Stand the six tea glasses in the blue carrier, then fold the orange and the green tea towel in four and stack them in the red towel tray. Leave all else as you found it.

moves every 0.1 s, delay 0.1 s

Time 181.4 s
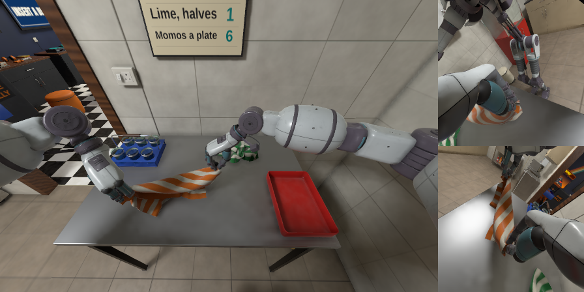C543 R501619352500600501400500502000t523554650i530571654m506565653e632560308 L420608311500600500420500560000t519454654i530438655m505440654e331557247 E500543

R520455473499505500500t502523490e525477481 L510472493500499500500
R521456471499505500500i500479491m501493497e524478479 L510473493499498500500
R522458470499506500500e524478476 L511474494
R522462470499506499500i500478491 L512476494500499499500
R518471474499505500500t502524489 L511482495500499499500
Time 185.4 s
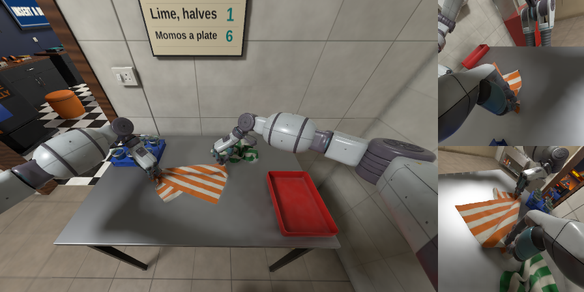C543 R505647382500600500400500491000t523554651i534568654m505565653e616576316 L417647358500600500413500550000t519454654i530438655m505439654e350585277 E500543

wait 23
L500498500
L500497500t506470487i498517492m502506496
L500496500t504490495i499499498m501492499
L500497500t502509499i499483500m501488499
L500496500t502515500i497477501m500482500
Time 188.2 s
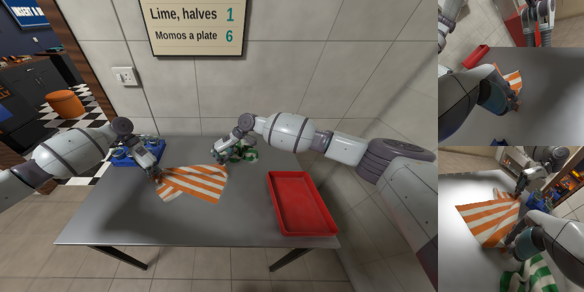C543 R505647382500600500400500491000t523554651i534568654m505565653e616576316 L417646358500600500413500550000t520452653i534438655m505436654e350584277 E500543

L501496500t502519502i498479500m500482502
L501496500t500509501i499491500m500489502
L500495500t500499500i499502499m500500501
L500487500t500499500i500502500m500501500
L502478500t500501500m500499500
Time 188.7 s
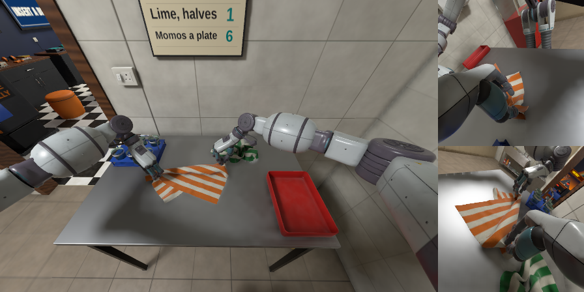C543 R505647382500600500400500491000t523554651i534568654m505565653e616576316 L417644358500600500413500550031t521467653i530416654m506417655e350584277 E500543

L512473497500499500500t500506500i500495500m500494499e497490502
L523476493500498500500m500495500e499492503
L537488489500498500500e503500504
L546500486500497499500e507508506
L550508484499497499500e509512507
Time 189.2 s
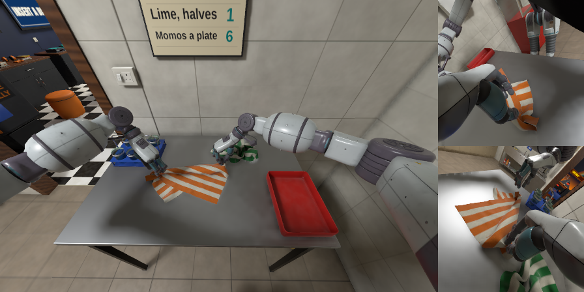C543 R505647383500600500400500491000t523554651i534568654m505565653e616576317 L426634356500600501412499548039t521472653i530413654m506413655e350581279 E500543

L550507485500496499500
L550506485500496499500
L551507485500497499500
L551507485500497499500
L551506485500497499500e516513513
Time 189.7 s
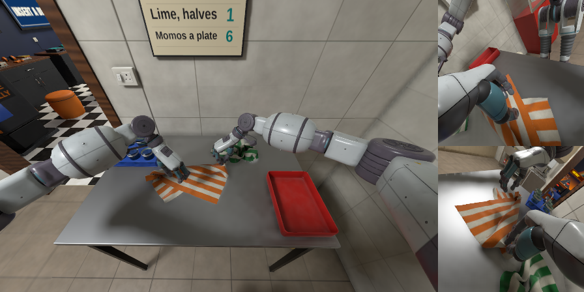C543 R505647382500600500400500491000t523554651i534568654m505565653e616576317 L452638348500600500410500543039t521472653i530413654m506413655e356588283 E500543

L550507485500497499500e517512514
L549507485500497499500
L548506485500497499500
L546506486500497500500
L537505489501497499500
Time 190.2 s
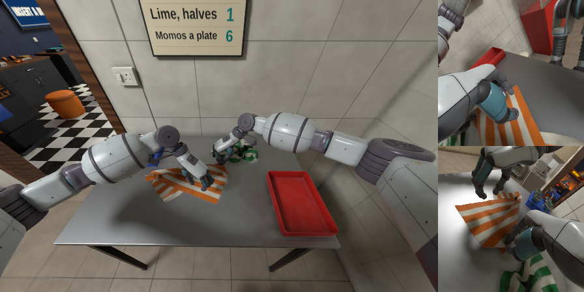C543 R505647382500600500400500491000t523554651i534568654m505565653e616576316 L478641340500600499407500538039t521472653i530413654m506413655e366595291 E500543

L526504492
L512502496500499499500
L504500498
hold
hold
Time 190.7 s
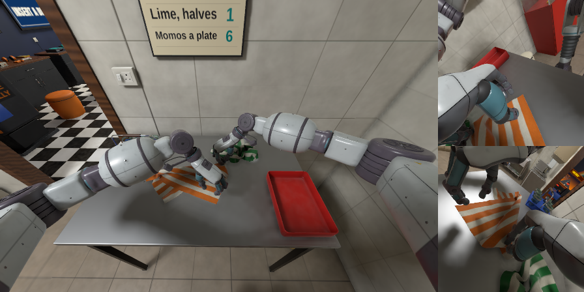C543 R505647382500600500400500491000t523554651i534568654m505565653e616576317 L490643337500600500406500535039t521472653i530413654m506412655e372599294 E500543

L500509500
L500518500
L499524499
L499523500
L499522500
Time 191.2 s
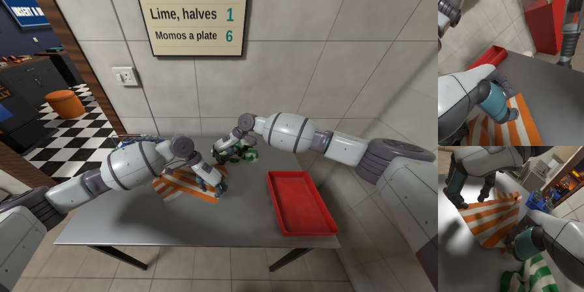C543 R505647382500600500400500491000t523554651i534568654m505565653e616576316 L490648337500600499406500535039t521472653i530413654m506412655e372601293 E500543

L500518500e500503497
L500511500
hold
hold
hold
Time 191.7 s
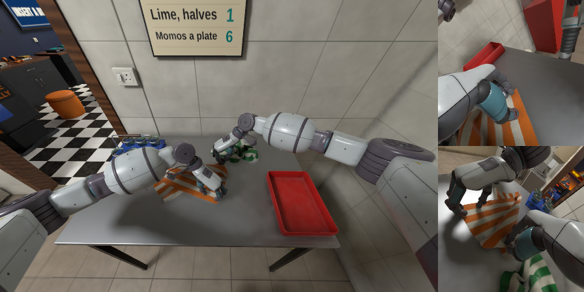C543 R505647383500600500400500491000t523554651i534568654m505565653e616576317 L490655337500600500406500535039t521472653i530413654m506413654e372603292 E500543

Lt500497500i500501500m500502500
Lt500494500i500504500m500505500
hold
Lt500498500i500504500m500505500
Lt500500499i500504500m500505500
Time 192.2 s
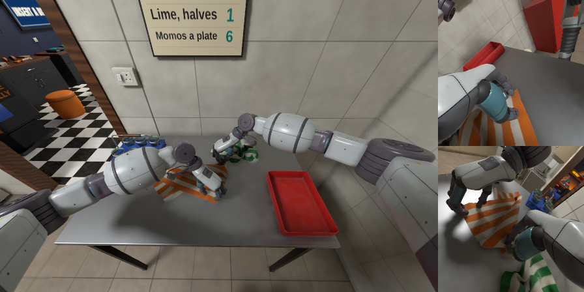C543 R505647383500600500400500491000t523554651i534568654m505565653e616576317 L490655337500600500406500535034t521470653i529416654m506417654e372603292 E500543

Li500504500m500505500
Li500504500m500505500
Lt500500501i500504500m500505500
Li500504500m500505500
Li500504500m500505500
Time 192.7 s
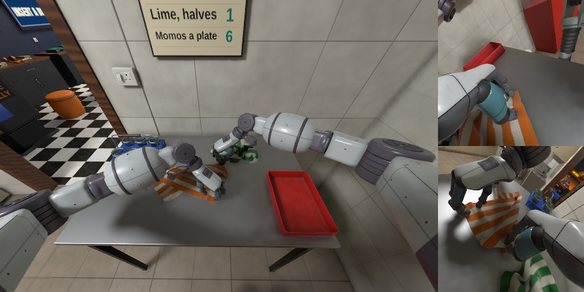C543 R505647383500600500400500491000t523554651i534568654m505565653e616576317 L490655337500600500406500535029t521471653i529421654m506424654e372603292 E500543

Lt500501500i500504500m500505500
Li500504500m500505500
Li500505500m500505500
Li500505500m500505500
Li500505500m500505500
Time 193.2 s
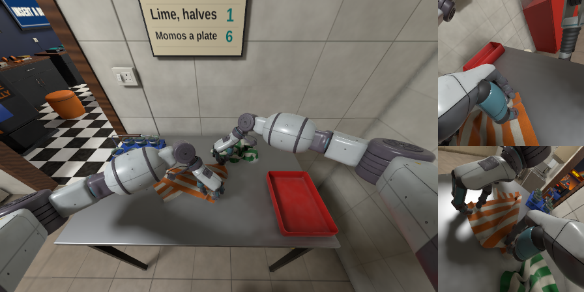C543 R505647382500600500400500491000t523554651i534568654m505565653e616576317 L490655337500600500406500535022t521471653i529427655m506431654e372603292 E500543

Li500505500m500505500
Li500505500m500505500
Li501505500m500504500
Li501505500
Lt500496500
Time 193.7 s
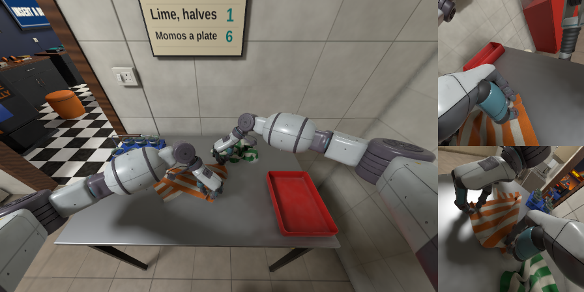C543 R505647383500600500400500491000t523554651i534568654m505565653e616576317 L490655337500600500406500535014t521471653i530435655m506438655e372603292 E500543

Lt501483497i499507497m501504498
Lt502471493i499515493m501508496
Lt504465488i499519490m501510494
Lt503472490i499516492
Lt503473490i498517492
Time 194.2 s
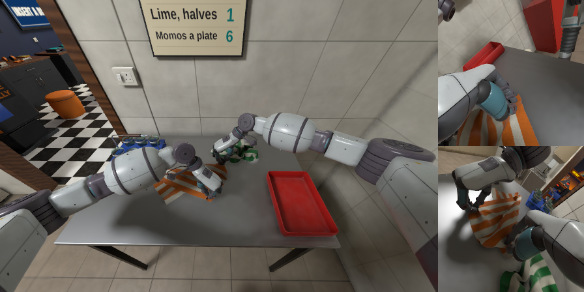C543 R505647382500600500400500491000t523554651i534568654m505565653e616576317 L490656337500600500406500535000t521459651i530442653m506445652e373603292 E500543

Lt504473490i499518492m501505497
Lt504472490i499519491
Lt504471489
hold
R500498500 L500500500
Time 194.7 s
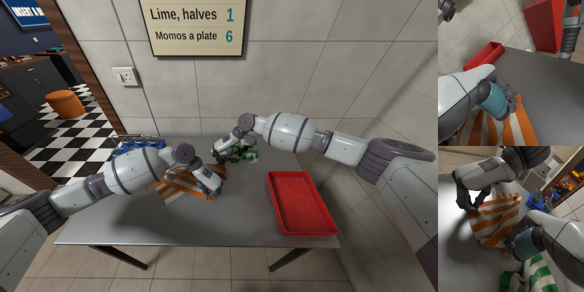C543 R505647382500600500400500491000t523554651i534568654m505565653e616576317 L490656337500600500406500535000t521458652i530442653m508444652e372603292 E500543

R500489500 L500490499
R501477500 L501477499
R503466500 L503463499500499500500
R505461500500501500500e508479501 L506457496500498500500
R508458499 L510454495500498500500
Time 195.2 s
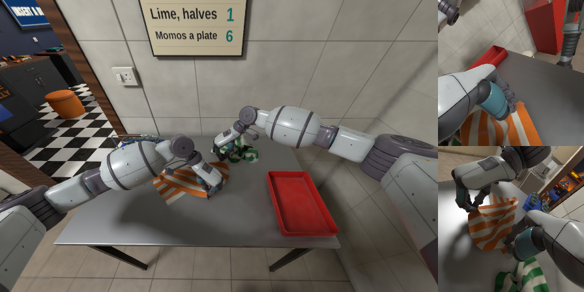C543 R506635382500600500400500491000t523554651i534568654m505565653e618570317 L491642336500600500406500534000t521457652i530442653m508443652e372599294 E500543

R510455499 L514452494500498500500
R512454499499501500500 L517450492499497500500
R514453499e512477497 L518449491499496500500e508482520
R515453499e511475497 L519448491500496500500
R514453498500501500500e510476496 L519448490500496500500
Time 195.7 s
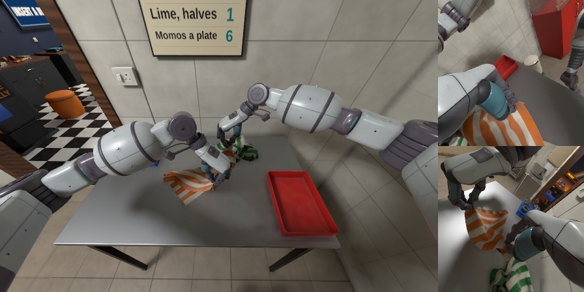C543 R512613381500600500400500493000t523554651i534568654m505565653e623561315 L498619333500600500404500529000t521457652i530442653m508443652e374593301 E500543

R515454499e510479495 L520449490499496500500
R515453498499501500500e509479496 L521450490499496500500
R516454498499501499500e508480496 L522451491500496500500
R516454498e508480495 L523450490500495500500
R517454498500501500500e508480494 L524450490500495499500
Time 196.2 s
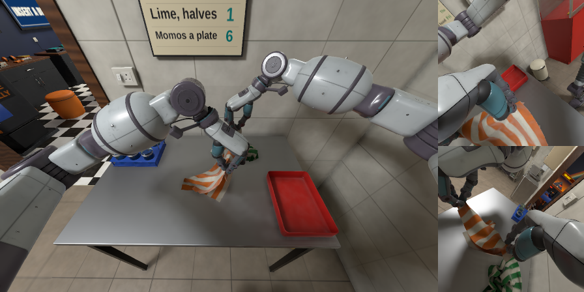C543 R520588380500600500400500494000t523554651i534568654m505565653e629550313 L509592328500600500402499521000t521457652i530442653m508443652e383582313 E500543

R518456497499502500500e509481493 L525452489500495499500
R518457497e509481493 L527453489500495500500
R519457496500502500500e508481493 L529454489499494500500
R521459495e509483491 L530454489500494500500
R521459494500502500500e509483491 L532455489500494500500
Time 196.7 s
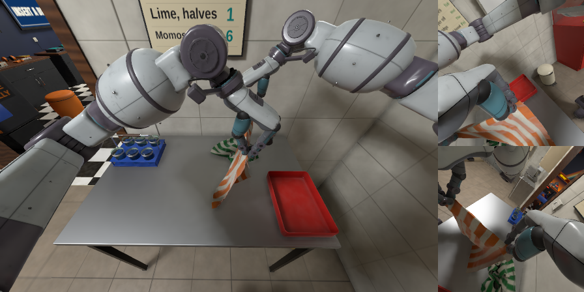C543 R529565379500600500400500497000t523554651i534568654m505565653e634540309 L523567322500600500401500511000t521457652i530442653m508443652e397567326 E500543

R521462493e508484491 L533459489500494499500
R521466493499501499500 L532463490500494499500
R517471494500501499500 L526469493500494499500
R512482495 L519479495500496500500
R506491498499501500500 L510490497500498500500
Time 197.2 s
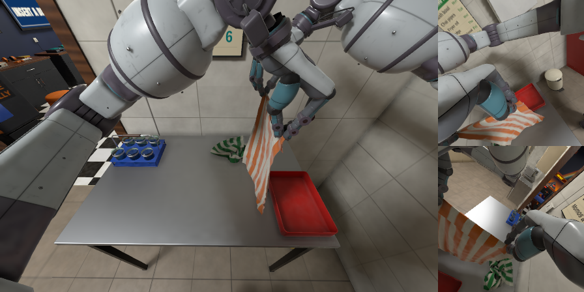C543 R539548376500600500400500499000t523554651i534568654m505565653e638533305 L538549318500600499400500501000t521457652i530442653m508443652e414550336 E500543

R501496500 L503495499
hold
R499500500
hold
hold
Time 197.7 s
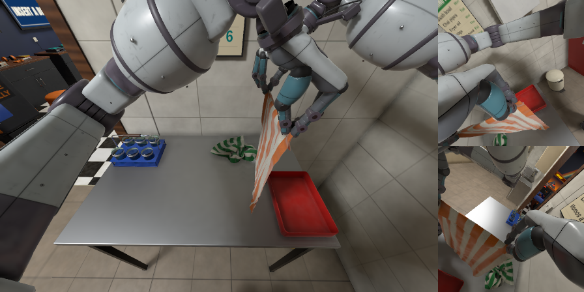C543 R540546375500600500400500500000t523554651i534568654m505565653e639532303 L540546317500600500400500500000t521457652i530442653m508443652e418547336 E500543

hold
R501500500
hold
hold
hold
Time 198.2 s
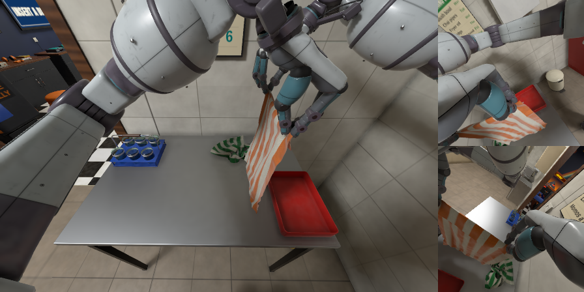C543 R541546375500600500400500500000t523554651i534568654m505565653e639532303 L540546317500600500400500500000t521457652i530442653m508443652e417547336 E500543

hold
hold
R500513500 L500512500
R498526500 L499526501
R492538500500500500500e503514499 L492538501
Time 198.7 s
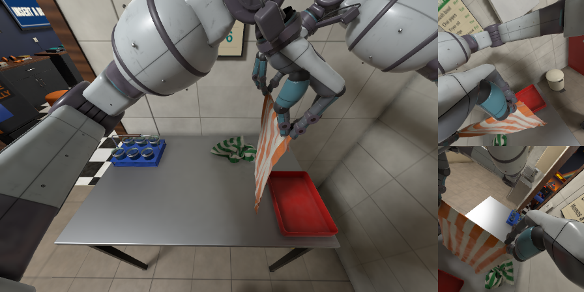C543 R540549375500600500400500500000t523554651i534568654m505565653e639533304 L540550317500600500400500500000t521457652i530442653m508443652e417548337 E500543

R483539501e499512502 L483539501
R471535500e492511509 L470535500
R460527499e485509515 L460527500
R455523499e481508518 L455523499500500499500
R454521499e479507519 L454521500
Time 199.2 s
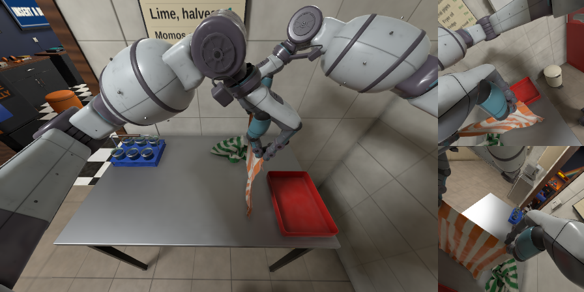C543 R527567375500600499400500500000t523554651i534568654m505565653e636539306 L527567317500600500400500500000t521457652i530442653m508443652e403562330 E500543

R456522500e478507519 L456523500
R458525500e478509519 L458525501
R459526501e478510518 L459526501
R459527500e477511517 L459527500
R459526500e476510516 L459527500
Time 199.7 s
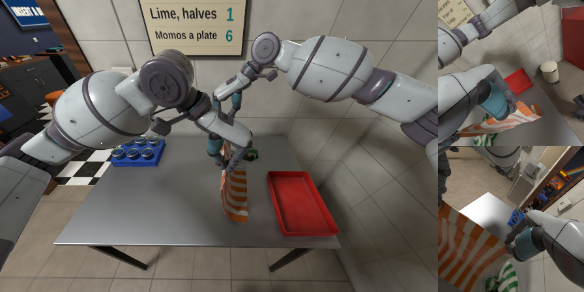C543 R505579375501600499400501500000t523554651i534568654m505565653e624543316 L504579317501600500400501500000t521457652i530442653m508443652e378571314 E500543

R460527499e475511516 L459528500
R460529499e475512515 L460529500
R460529500e473512515 L460529500
R460528501e472512514 L460528501
R460529500e471514514 L459529500
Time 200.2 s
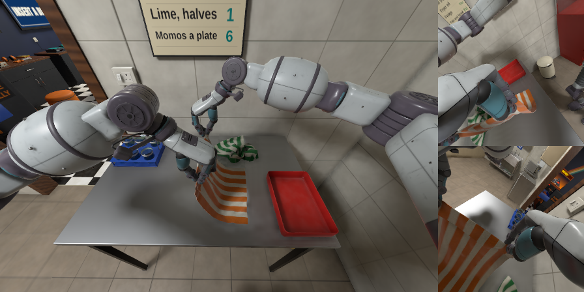C543 R484594375501600499400501500000t523554651i534568654m505565653e610548325 L483594317501600500400501500000t521457652i530442653m508443652e357576292 E500543

R460528499e470513513 L460528500
R460528500501500501500e469512512 L460528500
R460528500e468513511 L460528500
R460529500e467514511 L459529500
R460528499e466514510 L460528501500500501500
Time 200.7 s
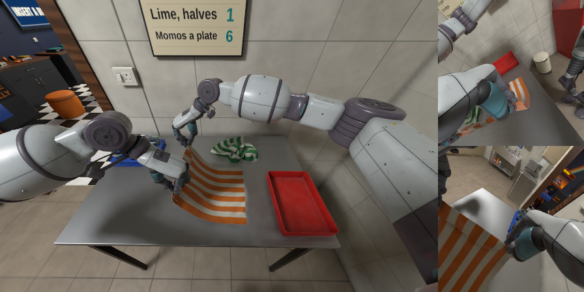C543 R463609375500600499400500500000t523554651i534567654m505565653e594555332 L462609317501600500400501500000t521457652i530442653m508443652e342573268 E500543

R460528500e465514508 L460528500
R460528500e464514506 L460528500
R462526500e465514505 L462527500
R469522499e472512504 L469522500
R478516500 L478516500
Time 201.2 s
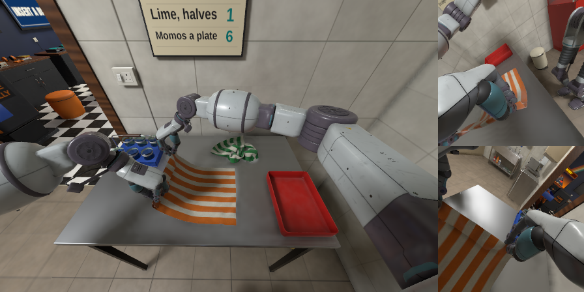C543 R442623375500600499400500500000t523554651i534567654m505565653e575562336 L442623317500600500400500500000t521457652i530442653m508443652e333565249 E500543

R490508501 L489508500
L497502500
R501500500
hold
hold
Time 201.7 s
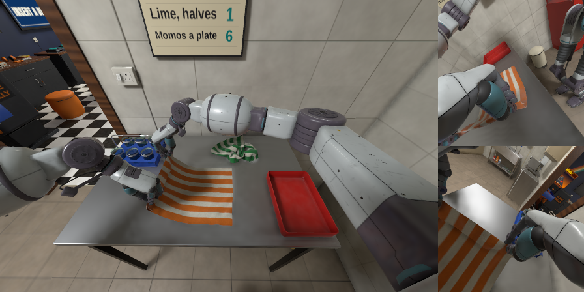C543 R438626375500600500400500500000t523554651i534567654m505565653e569564337 L438626317500600500400500500000t521457652i530442653m508443652e331562244 E500543

hold
R499500501
R499500501
hold
hold
R512499500500501498500 L510498499500500497500
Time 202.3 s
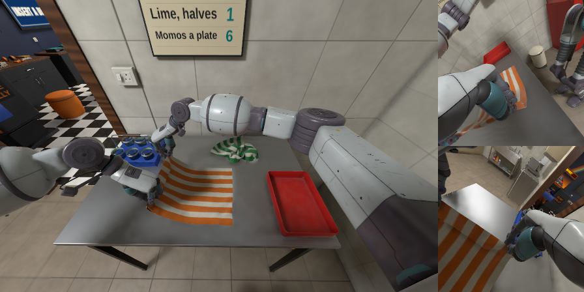C543 R438626375500600500400500500000t523554651i534567654m505565653e569564337 L438626317500600500400500500000t521457652i530442653m508443652e331562244 E500543

R526497500500502495500 L522497498500501495500
R538496500500502493500e524484498 L533496497500502493500
R543497499499502491500e526482497 L539497497500503491500
R545499498499502491500e526484496 L542500497500502490500
R545504498499501490500e525488496 L542504496499502490500
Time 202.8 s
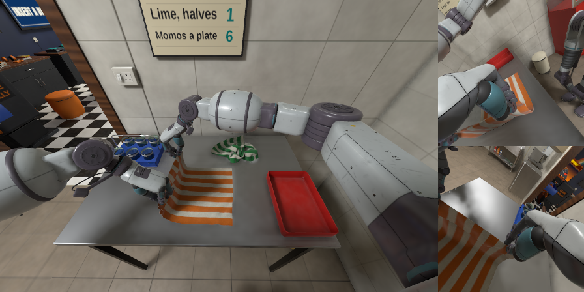C543 R452625375509600500400509503000t523554651i534568654m505565653e578559336 L450625316509600500400509503000t521458652i530442653m508443652e333568249 E500543

R545506498499501490500e524489495 L543506497500501491500
R544509498499501490500e522491495 L543508497500500491500
R543509498499500491500e521492494 L543510498500500491500e515527517
R542512498499500491500e520494494 L542512497500500491500e516527516
R540514498499500492500 L540514498500500492500e517528514
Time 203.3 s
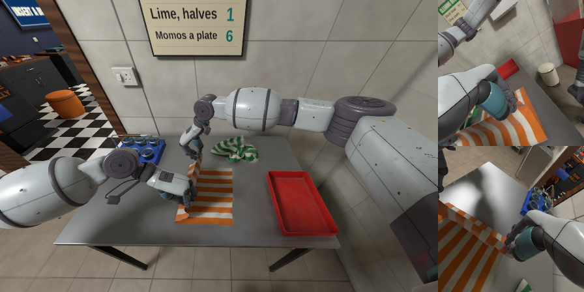C543 R476628374525597499403525504000t523554651i534568654m505565653e591554333 L473628314525597498403525504000t521458652i530442653m508443652e341582259 E500543

R537516498500500493500 L537516498500500493500
R534518498500500494500 L534518498500500494500
R531520498499500495500 L532519498500500495500
R529520498499500495500 L530519498500500495500
R528520499500500496500 L528520498500499496500
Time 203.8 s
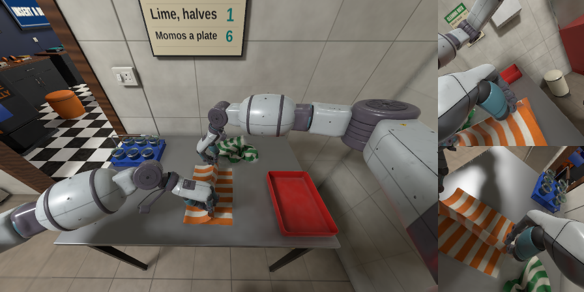C543 R495637373536593499407536504000t523554651i534568654m505565653e601555329 L492637314536593498407536504000t521458652i530442653m508444652e351597266 E500543

R524521499e513505493 L524522498
R519521499e511506494 L519522499
R511520499500500502500e509509494 L511521499501500502500
R504519499500500504500 L503518500501500504500
R500511501500500506500 L499510501501500506500
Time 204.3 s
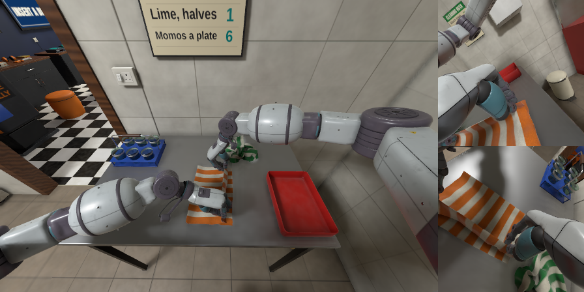C543 R506647372538592498408538504000t523554651i534568654m505565653e607559326 L504648313538593498408538504000t521458652i530442653m508444652e359608268 E500543

R499506501500500507500 L498506500500500507500
R499504500501500507500 L499503499500500507500
R499503499501500507500 L499503499501500507500
R499503499500500508500 L499502500501500508500
R498503500500500508500 L499503500500500508500e505496513
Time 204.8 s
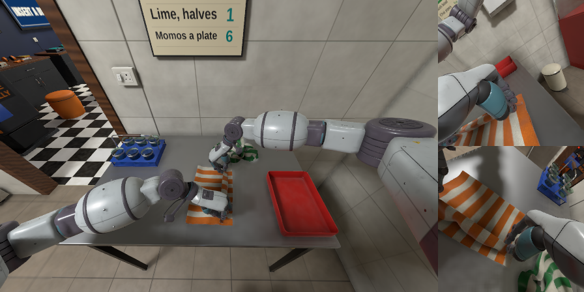C543 R505651372527596499404527504000t523554651i534568654m505565653e612564322 L503652313527596499404527504000t521458652i530442653m508443652e361608272 E500543

R498504500500500508500 L499503500500500508500
R499503501501500507500 L498503501501500507500
R499504500500500507500 L498503500500500507500
R499503500500500507500 L499503500500500507500
R499504500500500508500 L499503500500500508500
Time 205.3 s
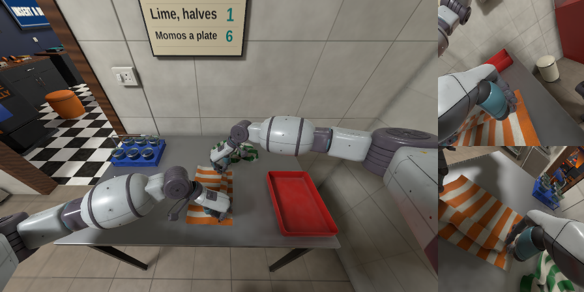C543 R504653372514599499401514504000t523554651i534568654m505564653e616569318 L501653313514599499401514504000t521457652i530442653m508443652e364607277 E500543

R499503500501500508500m501492496 L499503500501500508500
R499503500501500507500 L499502501501500507500
R499502500501500506500 L499502501500500506500
R500502501500500504500 L499502500500500504500
R500502500 L499501500
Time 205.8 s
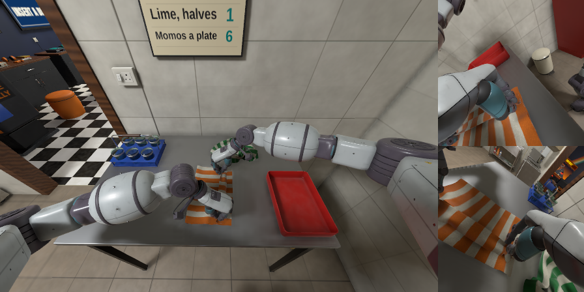C543 R503654373502600500400502504000t523554651i534567654m506564653e620574314 L500655313501600500400501504000t521457652i530442653m508443652e367607282 E500543

Rt502525488
hold
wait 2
R501500500 L501501500t503473490
Rt502519492i495484493m501495498 L502501500t503477493i498513494m499503498
R502501500t500503498i496495497m500503500 L502501500t501489497i499498499m498492500
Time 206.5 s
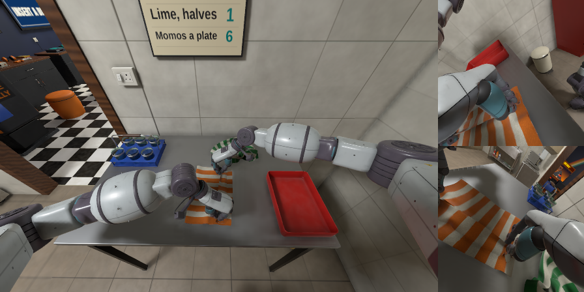C543 R503655372500600500400500504000t523554651i534567654m506564653e621575314 L500655313500600500400500504000t521457652i530442653m508443652e368607283 E500543

R502501500t499490502i497505500m500510501 L502502500t501500501i501486502m498486501
R503500500t500487502i498507500m500510501 L503502500t502504501i503488500m499484502
R503500500t501490503i498503501m500505502 L503502500t502501502i502491500m500492502
R504500500t500490502i499505501m500504501e503496500 L505502500t500503501i502489500m500495501
R505501500t500489501i499507500m500507500 L506501500t500506501i502486501m500494501
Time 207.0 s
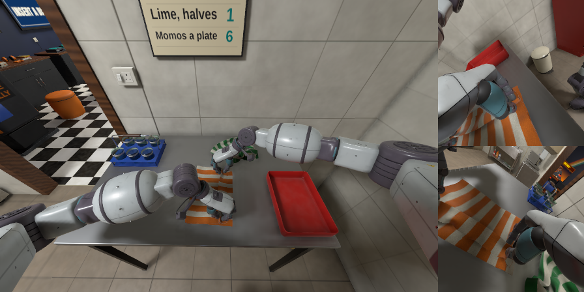C543 R504655372500600500400500504010t522543653i530573654m506574654e622575313 L501655313500600500400500504008t521457653i529430653m506427654e369608283 E500543

R506501501t500486500i499512499m500511500 L506502499t500510500i501484500m500491500
R505501500t500483499i500513499m500514499 L504502500t501513500i500483500m500490500
R504501500t500482499i500511500m500514500 L503502500t501516499i500483499m500488500
R502500500t500492499i501500500m500504500 L502500500t501509500i500493500m500495500
R501492502t500494500i500500501m500503501 L501492498t501508500i500495501m500494501
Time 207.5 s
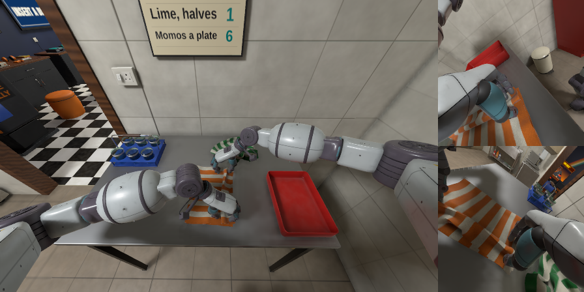C543 R507655372500600500400500504047t522522653i529589654m506590654e623574312 L504655313500600500400500504042t522472653i531406653m506414654e371609285 E500543

R500483503t500495500i500502501m500504501 L500483497t500507500i499500501m500492500
R500474505t500498500i500508500m500506500 L500475496t500505500m500492500
R501472504t500501501i500507500 L500472495m500494500
R501471505e502485503 L500471494m500498500
R500473505e501484503 L500472494
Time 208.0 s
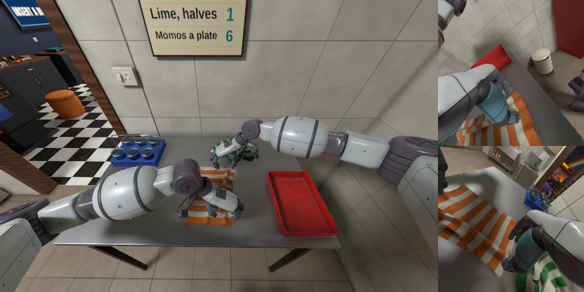C543 R507645374500600500400500504056t521519653i530593655m506595654e624570312 L504646311500600500400500504055t522480653i530405654m506405654e371606287 E500543

R500477505t500501500 L500476496t500499500
R500482504m500499500 L499482497
R500491502 L500490498
hold
hold
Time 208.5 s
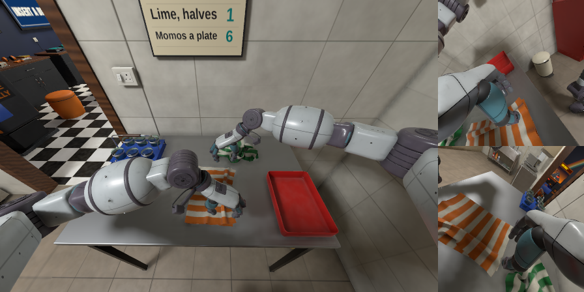C543 R507635376500600500400500504054t522520653i530595655m506595654e625565314 L504635309500600500400500504054t522479653i530405654m506405654e370602290 E500543

hold
R498503497t500497500i500504500m500504500 L498504503t500504500i500496500m500496500
R497506494t500493500i500507500m500507500 L497507506t500508500i500493500m500492500
R496509492t500490500i500510500m500510500 L496509508t500511500i500490500m500490500
R496508493t500489500i500511500m500511500 L496508508t500511500i500489500m500489500
